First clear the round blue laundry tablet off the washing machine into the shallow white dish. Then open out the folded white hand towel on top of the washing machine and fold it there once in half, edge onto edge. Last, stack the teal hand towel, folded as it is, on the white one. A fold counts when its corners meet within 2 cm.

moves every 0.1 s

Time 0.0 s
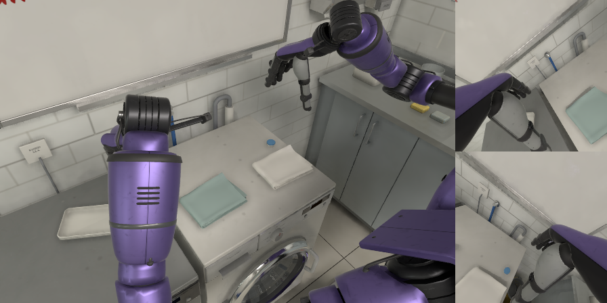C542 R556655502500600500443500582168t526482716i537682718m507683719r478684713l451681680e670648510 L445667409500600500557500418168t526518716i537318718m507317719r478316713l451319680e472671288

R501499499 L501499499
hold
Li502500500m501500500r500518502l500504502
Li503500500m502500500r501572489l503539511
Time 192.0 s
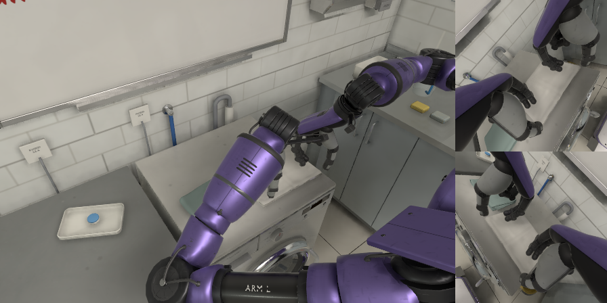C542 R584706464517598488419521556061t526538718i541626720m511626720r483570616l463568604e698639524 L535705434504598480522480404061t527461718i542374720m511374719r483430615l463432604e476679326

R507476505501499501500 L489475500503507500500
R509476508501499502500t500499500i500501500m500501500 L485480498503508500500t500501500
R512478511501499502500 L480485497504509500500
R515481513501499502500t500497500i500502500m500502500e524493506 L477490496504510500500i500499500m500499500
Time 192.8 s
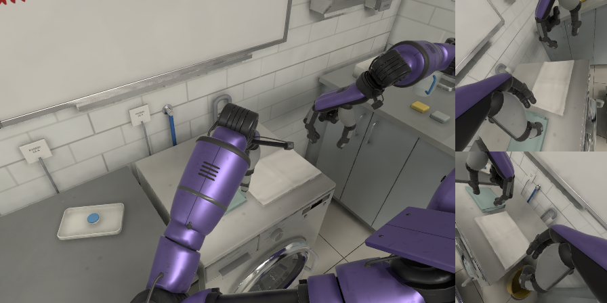C542 R596690476509599494416511553069t526534718i541629720m511629720r483570616l463568604e719631528 L517696432499599490490490401064t526463718i542373720m511373719r483430615l463432604e471671306

R527487525502499501500t500497500i500503500m500504500 L468496491504512499500
R527489526501499501500t500497500i500503500e541500500 L467497491504512499500t500501500i500499500m500499500
R527489526501500501500t500496500i500504500m500504500 L467498490503513499500
R528490527501500501500 L468497490503513499500
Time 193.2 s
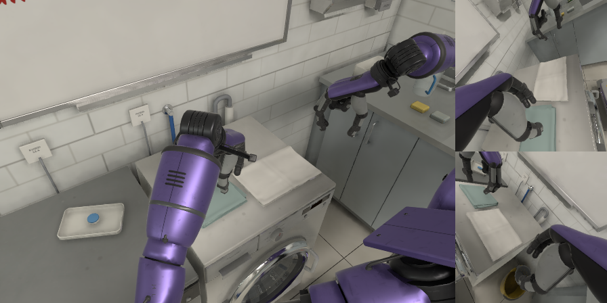C542 R607685488505600496415506552076t526531718i541633720m511634720r483570616l463568604e739630529 L502694429499600496468496405066t526464718i542372720m511372720r483430615l463432604e471668293

R528492526501500501500t500495500i500504500m500504500 L470499489502512499500
R527493526501500501500t500497500 L471500490502512500500
R526494525501500501500t500495500i500505500m500505500 L474502489502512500500
R525494524501500501500t500497500i500503500m500503500e534501493 L476504489501512499500
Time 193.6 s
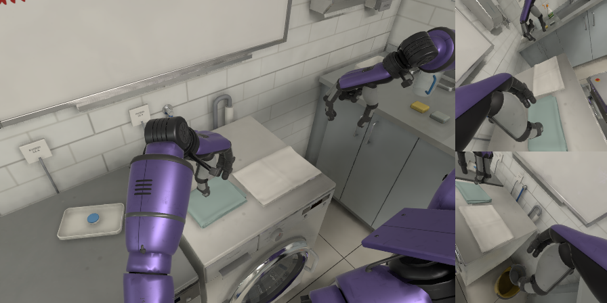C542 R619682502502600498414502551087t526526718i541639720m511639720r483570616l463568604e759631527 L489694424501600502447502415066t526464718i542372720m511372720r483430615l463432604e471667287

R525495523501500501500t500495500i500505500m500505500 L476509490500512499500
R525496523i500503500m500502500 L476516490500513499500
R525496523501500500500t501494500i500505500m500505500 L479521491500512499500
R524496522501499501500t501497500i500503500m500503500 L481523491500511500500
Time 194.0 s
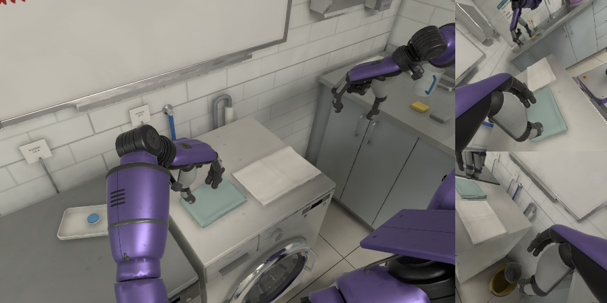C542 R630680512500600500413500550097t526520718i542644720m511643720r483570616l463568604e775630522 L479701421504600506431507428066t526464718i542372720m511372720r483430615l463432604e472670286

R521497518t500495500i500504500m500505500 L485522491499510500500
R517497515t500497500i500503500 L489519492499508500500
R512498511t500497500i500503500 L491514495498506501500
R509498507 L494509496498504501500
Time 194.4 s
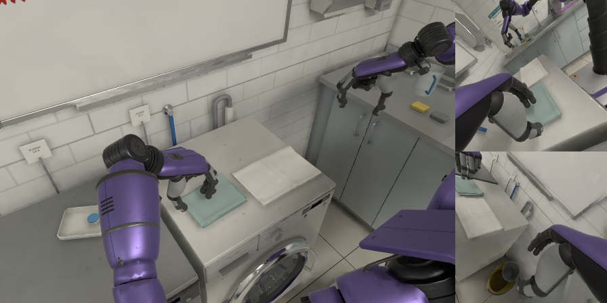C542 R636680519499600500413500550104t526517718i542647720m511647720r483570616l463568604e786631518 L473709418506600505423508437066t526464718i542372720m511372720r483430615l463432604e473673288

R505499503 L498504498
hold
hold
L501499499
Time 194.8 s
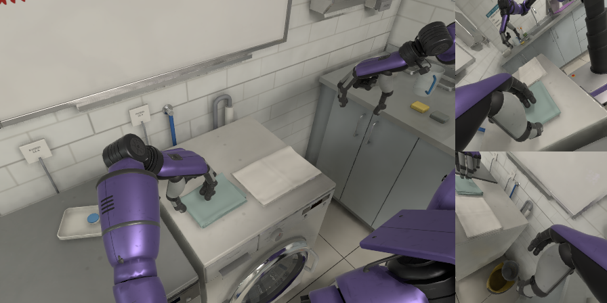C542 R637680519500600500413500550105t526516718i542648720m511647720r483570616l463568604e787631517 L473710418506600504422507437066t526464718i542372720m511372720r483430615l463432604e472673289

hold
hold
L499507498501500499500
L498514497
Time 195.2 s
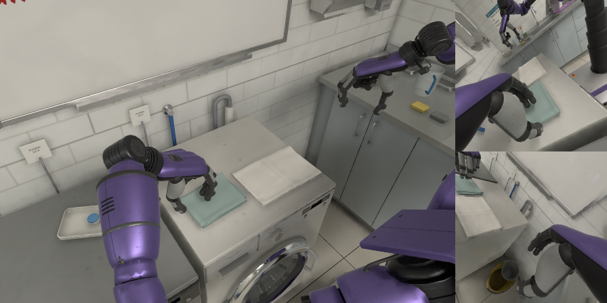C542 R637680519500600500413500550105t526516718i542648720m511647720r483570616l463568604e787631517 L473711418506600505422508438066t526464718i542372720m511372720r483430615l463432604e473673289

L499517497501500499500
L500514498
L501510499500500501500
L501507500t500499500i500501500m500501500
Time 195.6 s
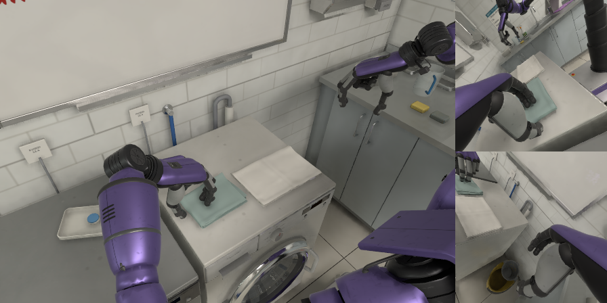C542 R637680519500600500413500550105t526516718i542648720m511647720r483570616l463568604e787631517 L472717418506600505422508438066t526464718i542372720m511372719r483430615l463432604e474676287

L502504500t500495499i500503499m500503499r500499499l500499499
L502502500t500496500i500504500m500504500r500499500l500499500
L503501500t500497500i500502500m500501500
L503501500500500500500t500494500i499503500m500503500r500500496l500500497
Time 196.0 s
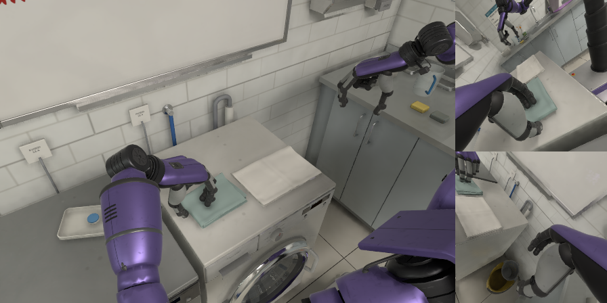C542 R637680519500600500413500550105t526516718i542648720m511647720r483570616l463568604e787631517 L473718418506600505422508438058t526460718i542376719m511376719r483429615l463431604e474676287

L502501501t500501500i499500500m500499500r500500501l500501500
L502501501t500497500i500502500m500502500r500500499l501500499
L503501501500499500500i501502500m500502500r500500503l501500502
L503500500t500496500i501504500m500504501
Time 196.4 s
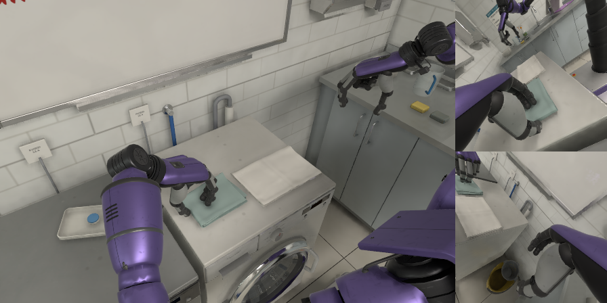C542 R637680519500600500413500550105t526516718i542648720m511647720r483570616l463568604e787631517 L474718419507600506423509437052t527457718i541379719m511379718r483429615l463432603e474677288

L503500500t500496500i500503500m500503501
L503500501t500496500i500503501m500503501
L503500501499500501500t500496500i500503500m500504500
L503500500499500502500t500496500i500504500m500504500
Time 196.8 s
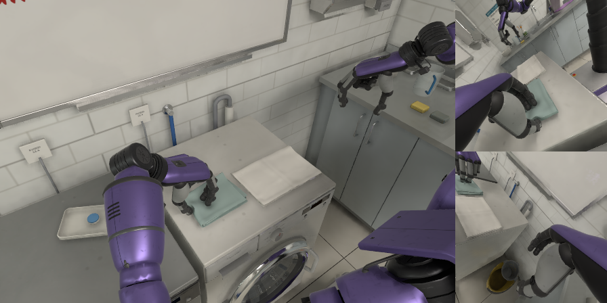C542 R637680519500600500413500550105t526516718i542648720m511647720r483570616l463568604e787631517 L475718420506600505423508437042t527453718i541384719m511384719r483429616l463432604e474677289

L504500501499500502500t500496500i500505500m500504500
L503499501t500496500m500504500e499500516
L502499500499500501500t499496500i500504500m500504500
Lt500498499i500501500m500500501
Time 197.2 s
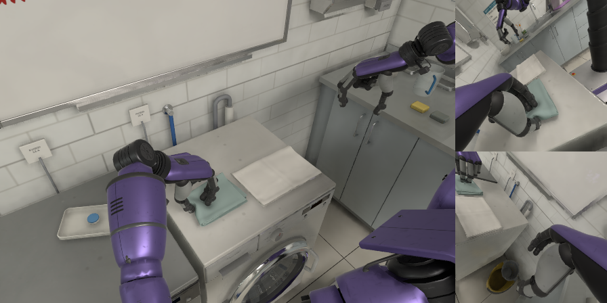C542 R637680519500600500413500550105t526516718i542648720m511647720r483570616l463568604e787631517 L476717421505600503422506437033t526448718i541389719m511389719r483429616l463432604e474675290

Lt500492498i500504499m500503499r500500496l500500497
L500501498t501487497i499506499m500506498r500500495l501500495
Lt501486497i499507498m500507498r500500495
Lr500500495l501499496
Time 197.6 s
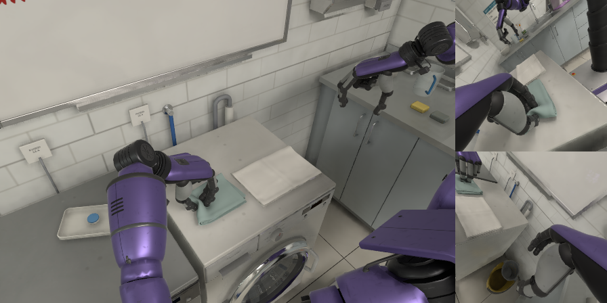C542 R637680519500600500413500550105t526516718i542648720m511647720r483570616l463568604e787631517 L476717421505600504422506437016t527436715i541394718m511394717r483430610l464431599e474676290

Li500504499r499500495l501499496
Lt500499500i500502500r499499495l501499496
L500500498t500502501i500501501m500500501r500499495l500499496
Lt499504502i500500501r500499495l500499496
